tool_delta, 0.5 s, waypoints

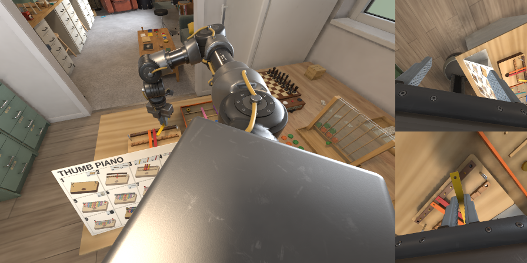R -171 569 502, 0 100 0, 95 0 -30, 13. L -568 222 58, 0 100 0, 41 0 91, 110. Head -66 52. Camera 1472, 0 79 62, 100 0 0

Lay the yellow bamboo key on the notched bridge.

R474487503500500459487 L500500500 E501500
